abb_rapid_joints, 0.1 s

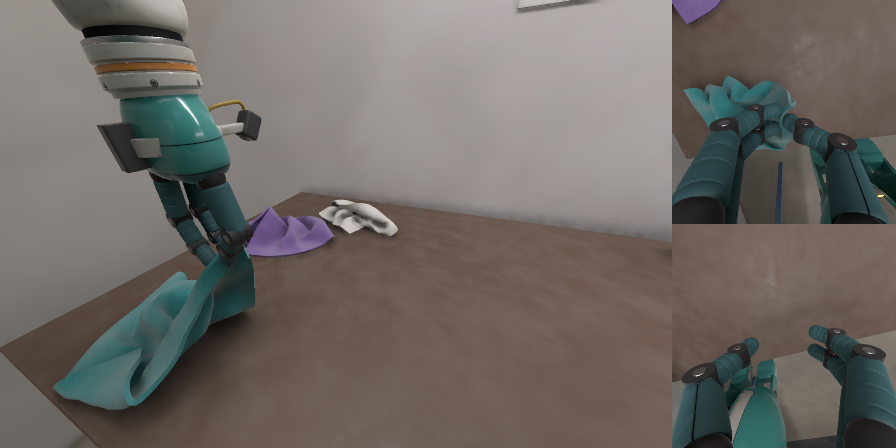R joints 115 87 -97 108 -68 86 -37, 415 -316 281, 0 1 -100, -20 -98 -1, 55, tips 0 -37 145, 12 35 147, -12 35 147. L joints 118 80 -120 139 -96 57 -20, 326 235 142, 12 -1 -99, -16 -99 -1, 0, tips 0 6 143, 12 -10 146, -12 -10 146. Torso joints 483. Base. Head 25 25. Camera 192 39 272, 82 38 -42, 42 -91 0
T_ROB_R: MoveAbsJ [115.5,86.5,-96.9,108.2,-67.9,85.7,-36.8], vmax, fine, tool0;
T_ROB_R: g_MoveTo 54.8;
T_ROB_R: Set_thumb [0.0,-36.9,145.5];
T_ROB_R: Set_index [11.5,35.1,147.0];
T_ROB_R: Set_middle [-11.5,35.0,147.1];
T_ROB_L: MoveAbsJ [118.1,79.7,-119.8,139.3,-96.1,57.1,-19.9], vmax, fine, tool0;
T_ROB_L: g_MoveTo 0.0;
T_ROB_L: Set_thumb [0.0,6.5,142.6];
T_ROB_L: Set_index [11.5,-10.2,145.7];
T_ROB_L: Set_middle [-11.5,-9.7,145.7];
Set_torso [483.2];
Set_base [0.0,0.0,0.0];
Set_head [25.1,25.1];

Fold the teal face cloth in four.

T_ROB_R: MoveAbsJ [115.4,86.5,-96.9,108.2,-68.0,85.6,-36.9], vmax, fine, tool0;
T_ROB_R: g_MoveTo 55.0;
T_ROB_R: Set_thumb [0.0,-36.8,145.5];
T_ROB_R: Set_index [11.5,35.2,147.0];
T_ROB_R: Set_middle [-11.5,34.8,147.2];
T_ROB_L: MoveAbsJ [120.7,80.6,-117.3,139.4,-93.2,59.1,-11.9], vmax, fine, tool0;
T_ROB_L: Set_thumb [0.0,-9.2,134.3];
T_ROB_L: Set_index [11.5,5.5,138.5];
T_ROB_L: Set_middle [-11.5,5.1,139.2];
Set_base [0.0,0.2,0.0];
Set_head [25.0,25.2];
